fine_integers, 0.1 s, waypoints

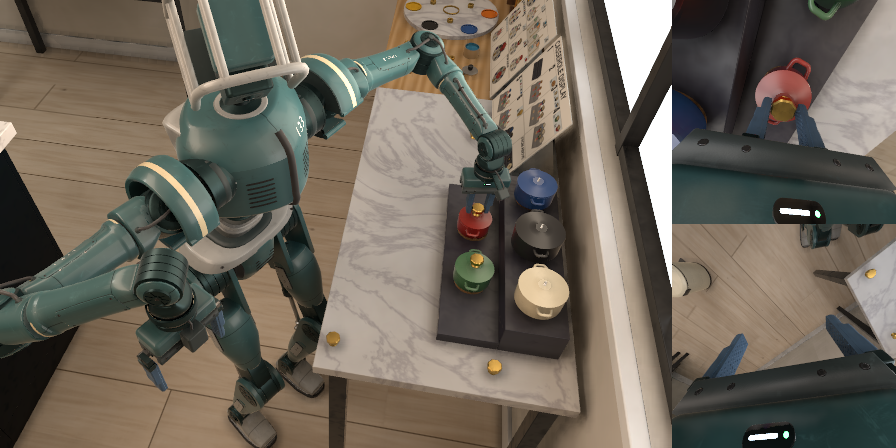R 275 -381 379, 0 0 -100, 0 100 0, 110. L 380 433 115, 0 0 -100, -78 -62 0, 34. Base. Camera 737 -598 1216, -41 52 -75, 78 63 1
27493,-38124,37943,-3,-31414,-6,11000,37987,43285,11529,-28312,13602,-28,3429,0,0,0

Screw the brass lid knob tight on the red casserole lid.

27497,-38125,37941,-3,-31414,-5,11000,38009,43189,11468,-28242,13760,-21,0,-5,-17,-4
